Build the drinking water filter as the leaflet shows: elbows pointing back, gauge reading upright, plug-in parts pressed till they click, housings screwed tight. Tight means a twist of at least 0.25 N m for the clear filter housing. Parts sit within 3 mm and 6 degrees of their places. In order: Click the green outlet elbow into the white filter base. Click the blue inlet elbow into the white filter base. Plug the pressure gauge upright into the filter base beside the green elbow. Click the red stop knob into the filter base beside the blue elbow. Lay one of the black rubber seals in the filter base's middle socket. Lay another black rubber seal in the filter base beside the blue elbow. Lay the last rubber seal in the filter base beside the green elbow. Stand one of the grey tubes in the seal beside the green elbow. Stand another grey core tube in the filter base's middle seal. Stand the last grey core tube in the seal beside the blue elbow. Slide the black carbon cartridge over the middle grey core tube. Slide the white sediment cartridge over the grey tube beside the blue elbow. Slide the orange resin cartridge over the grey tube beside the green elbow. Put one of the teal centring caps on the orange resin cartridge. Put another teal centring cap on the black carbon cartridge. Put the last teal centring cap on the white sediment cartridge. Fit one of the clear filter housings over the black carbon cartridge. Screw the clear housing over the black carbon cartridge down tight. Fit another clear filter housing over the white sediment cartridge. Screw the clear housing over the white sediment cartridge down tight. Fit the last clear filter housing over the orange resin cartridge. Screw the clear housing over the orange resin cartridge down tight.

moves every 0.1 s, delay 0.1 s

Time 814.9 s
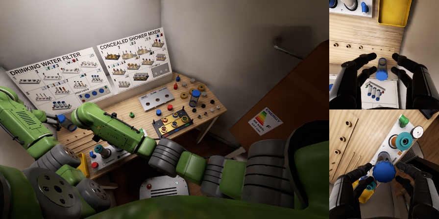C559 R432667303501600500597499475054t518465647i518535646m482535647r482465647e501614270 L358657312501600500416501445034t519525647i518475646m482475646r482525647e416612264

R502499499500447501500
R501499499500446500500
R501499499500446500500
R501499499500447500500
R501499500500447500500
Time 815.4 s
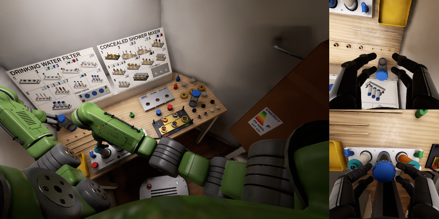C559 R432667302500600500574499567054t518465647i518535646m482535647r482465647e502610269 L358657312501600500416501445034t519525647i518475646m482475646r482525647e416612264

R501499499500453500500
R501499499500463501500
R502500499500476501500
R502500499
R501499499500498500500
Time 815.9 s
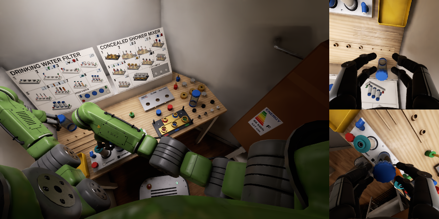C559 R432667302500600500517500599054t518465647i518535646m482535647r482465647e502608269 L358657312501600500416501445034t519525647i518475646m482475646r482525647e416612264

hold
R501499499
Re499493500 Le499501501
hold
hold
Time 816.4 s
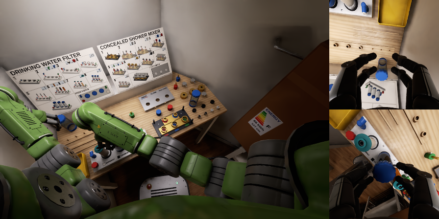C559 R432667302500600500516500599054t518465647i518535646m482535647r482465647e502607269 L358658312501600500416501445034t519525647i518475646m482475646r482525647e416613264

hold
Rt500506500i500495500m500494500r500506500
Rt500511500i500489500m500488500r500511500
Rt500511500i500488500m500488500r500511500
Rt500505499i500493499m500492498r500508498
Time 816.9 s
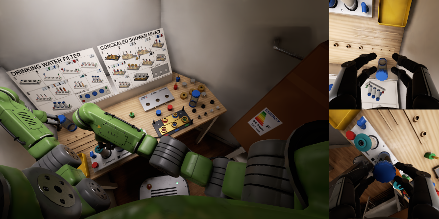C559 R432667302500600500517500599042t518472647i518530647m482529647r482471647e502607269 L358658312501600500416501445034t519525647i518475646m482475646r482525647e416613264

Rt500513495i500482494m500481493r500518493
Rt500519492i500474490m500473489r500526489
Rt500515495i500479493m500479493r500520493
Rt500517494i500477492m500476491r500523492
R501498499500505500500t500519493i500473490m500473490r500527490
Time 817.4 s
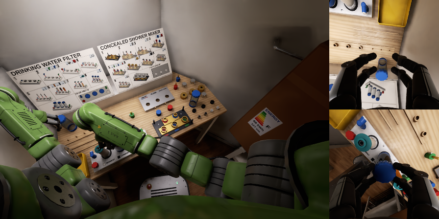C559 R432668302500600500516500599038t519473646i518527646m482527646r482474646e502607269 L358658312501600500416501445034t519525647i518475646m482475646r482525647e416613264

R501498499500515500500t500522492i500470488m500470488r500530488
R501498499500528500500t500519493i500474490m500474490r500526490
R501499499500540500500t499514495i500480493m500479493r500520493
R501499499500547500500t499515495i500478493m500478492r500522493
R502498499500549500500t499518494i500475491m500475491r500525491
